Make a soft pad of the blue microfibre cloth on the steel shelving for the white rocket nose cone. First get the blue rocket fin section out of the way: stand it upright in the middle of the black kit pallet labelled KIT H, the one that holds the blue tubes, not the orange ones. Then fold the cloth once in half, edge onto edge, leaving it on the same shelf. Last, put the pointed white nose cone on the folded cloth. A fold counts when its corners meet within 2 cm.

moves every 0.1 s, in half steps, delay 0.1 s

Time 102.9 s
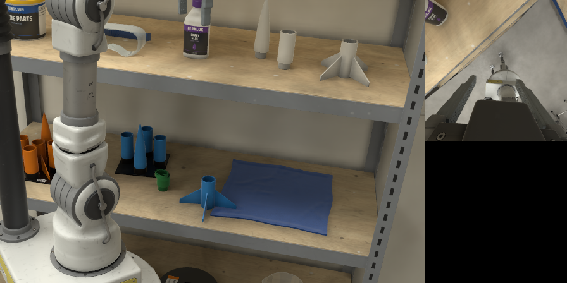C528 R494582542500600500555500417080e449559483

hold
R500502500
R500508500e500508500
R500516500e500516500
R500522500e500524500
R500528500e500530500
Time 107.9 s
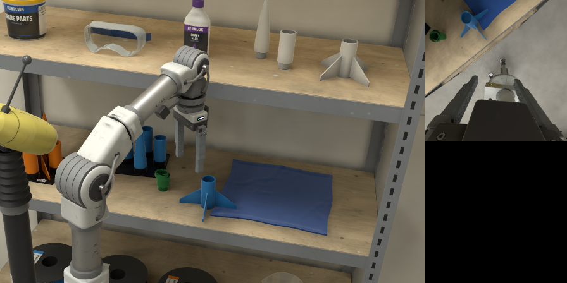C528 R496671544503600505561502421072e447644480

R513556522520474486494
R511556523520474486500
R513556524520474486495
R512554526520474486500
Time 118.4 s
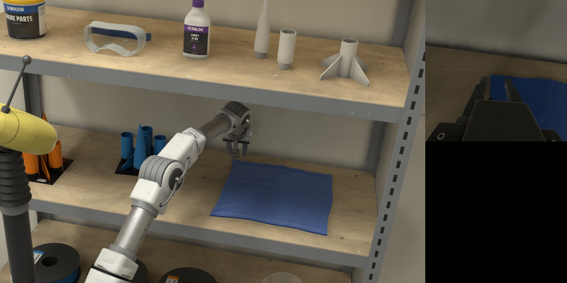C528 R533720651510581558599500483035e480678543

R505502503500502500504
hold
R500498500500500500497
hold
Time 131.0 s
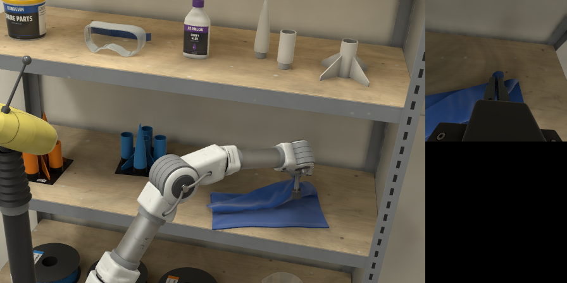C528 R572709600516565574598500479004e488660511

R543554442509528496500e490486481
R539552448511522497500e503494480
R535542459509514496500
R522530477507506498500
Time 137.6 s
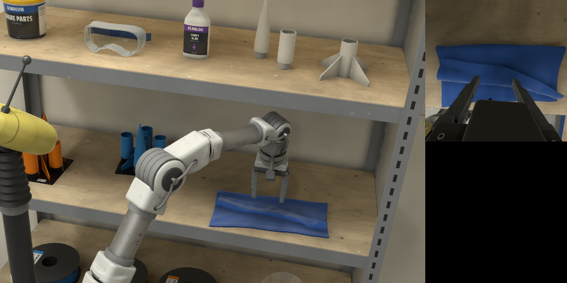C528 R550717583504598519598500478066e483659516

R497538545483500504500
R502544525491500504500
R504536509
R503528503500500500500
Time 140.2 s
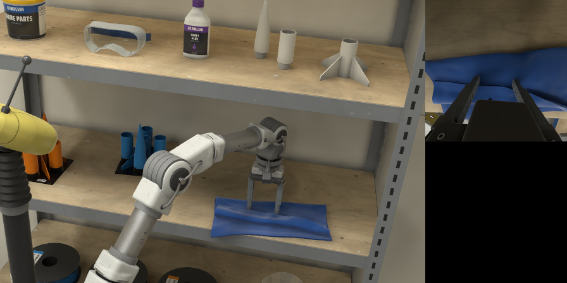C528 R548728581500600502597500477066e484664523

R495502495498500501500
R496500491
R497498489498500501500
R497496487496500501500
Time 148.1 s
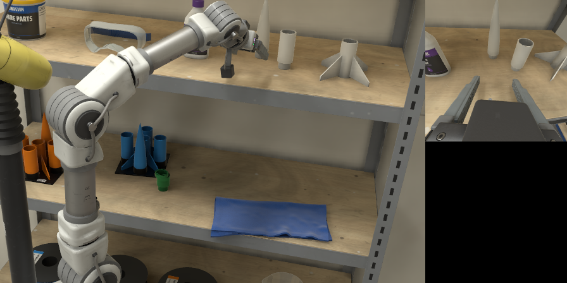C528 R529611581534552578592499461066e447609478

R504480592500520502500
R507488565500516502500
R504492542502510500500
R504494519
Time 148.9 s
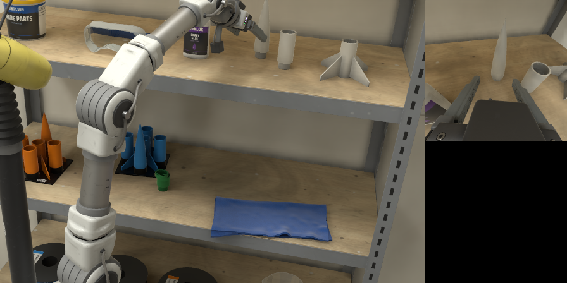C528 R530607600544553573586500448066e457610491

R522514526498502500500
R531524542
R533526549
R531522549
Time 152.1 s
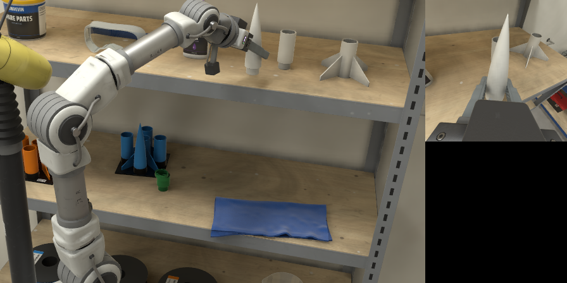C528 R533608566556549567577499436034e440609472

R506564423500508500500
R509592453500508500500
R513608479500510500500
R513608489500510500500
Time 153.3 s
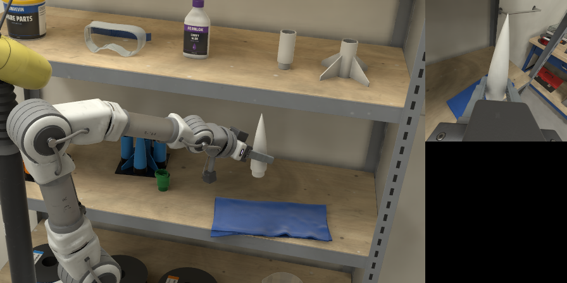C528 R542670552567549555564499423034e433611466

R524602539500504502500
R524598547498502501500
R523590557498502501500
R523586565497500503500
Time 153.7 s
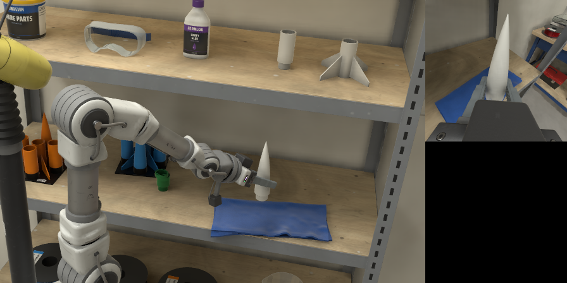C528 R547691561568551553562499422034e449609479

R523582565
R521576557
R519560542
R517546531500500502500
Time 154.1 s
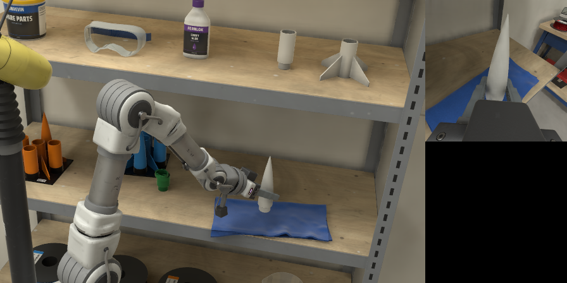C528 R552708573567552552562499421034e465612497

R515538522
R514532518
R510526509
R503520503
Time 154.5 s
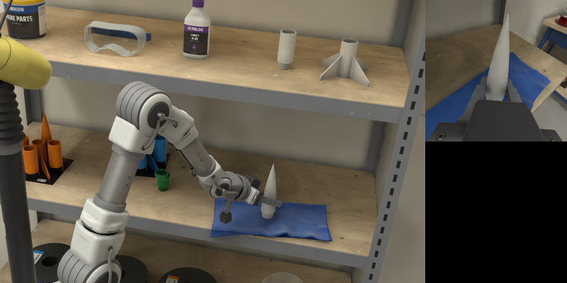C528 R555716578567553552562499421034e473616505

R500512500
hold
hold
R500500500500498500530
hold
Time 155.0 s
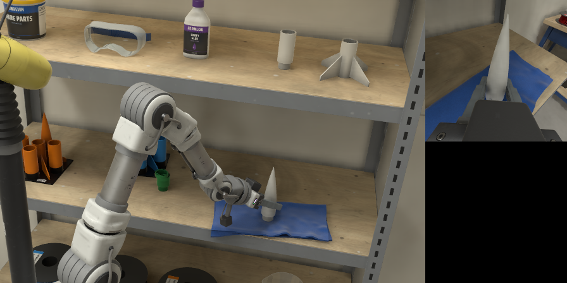C528 R555718578567553552562499421034e475617507

R500500500500500500500
hold
R500500500
hold
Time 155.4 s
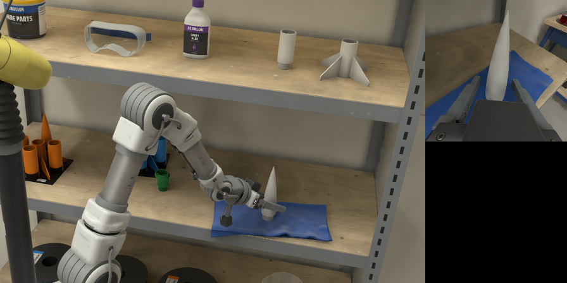C528 R555718578567553552562499422064e475617506

R498498500
R488492491
R476482482
R462472468
R452464462500500500507
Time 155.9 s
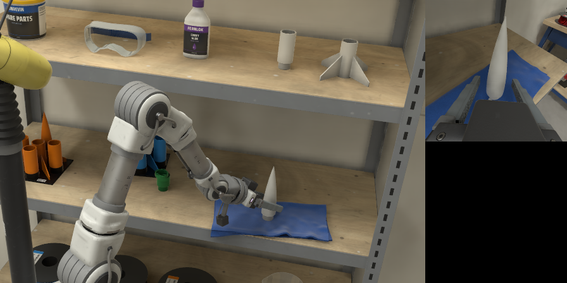C528 R552715576567553553562499422064e472616504

R444454458
R443448462500500500513
R451450465
R461456472
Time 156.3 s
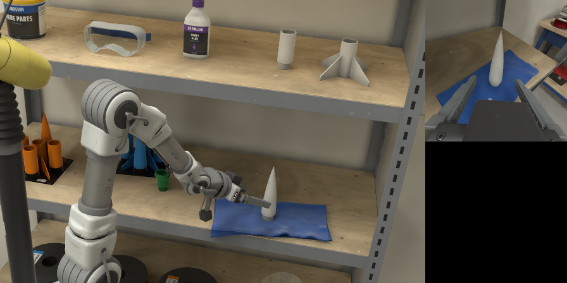C528 R540705567567553553562499422078e459610492

R472468479
R481480487
R489490493
hold
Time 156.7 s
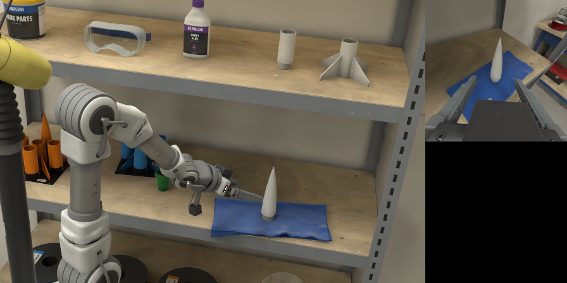C528 R535699563567553553562499422078e450609481

hold
hold
hold
hold
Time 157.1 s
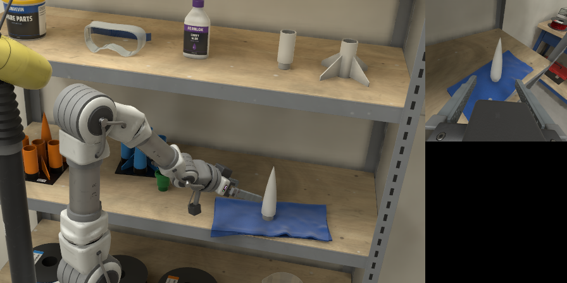C528 R535699563567553553562499422078e449609481

hold
hold
hold
hold
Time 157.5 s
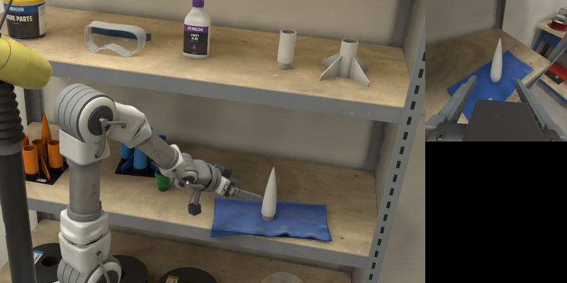C528 R535699563567553553562499422078e449609481

done
